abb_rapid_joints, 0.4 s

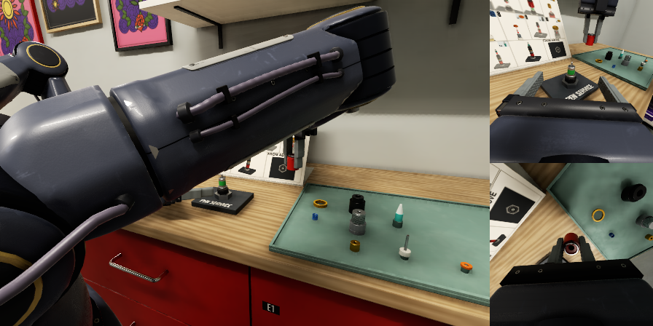R joints 27 63 65 57 -73 93 -120, 620 -263 108, 0 0 -100, -60 -80 0, 29. L joints 3 66 15 120 150 68 -31, 502 -61 64, 73 -68 -9, -68 -73 0, 110. Torso joints 529. Base. Camera 16 -403 288, 87 40 -29, 41 -91 -3
T_ROB_R: MoveAbsJ [27.0,63.4,64.6,57.1,-73.0,93.0,-120.4], vmax, fine, tool0;
T_ROB_R: g_MoveTo 29.2;
T_ROB_L: MoveAbsJ [3.0,65.9,15.4,119.7,149.6,67.6,-30.9], vmax, fine, tool0;
T_ROB_L: g_MoveTo 109.8;
Set_torso [529.0];
Set_base [0.0,0.0,0.0];

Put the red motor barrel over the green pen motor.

T_ROB_R: MoveAbsJ [24.5,61.7,66.5,68.0,-71.3,93.0,-107.6], vmax, fine, tool0;
T_ROB_R: g_MoveTo 0.0;
T_ROB_L: MoveAbsJ [3.0,66.1,15.3,119.6,149.5,67.7,-30.9], vmax, fine, tool0;
Set_torso [530.3];
Set_base [0.0,0.2,0.0];
